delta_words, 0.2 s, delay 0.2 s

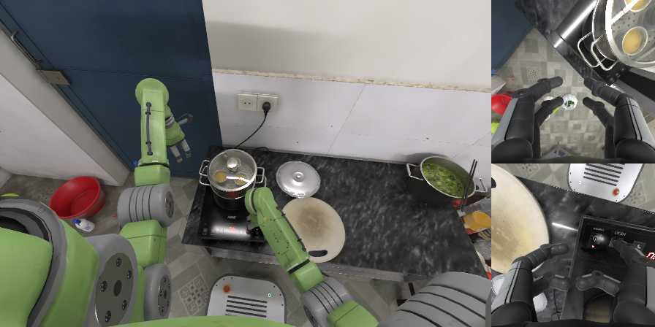R 78 835 260, 14 99 1, -98 14 -14, 66, tips 18 -13 135, 18 69 146, -18 11 108, -18 -11 108. L -243 605 453, 5 100 -5, 63 -7 -78, 31, tips 18 24 147, 18 -24 147, -18 -23 146, -18 24 147. Base. Camera 1669, 0 83 56, 100 0 0

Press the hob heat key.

R up 9 near 1 tipright 2 open 1t500500499i500501500m500500500r500500500 L left 1 down 1 away 1 open 1t500500500i500500500m500500500r500500500 B500500500
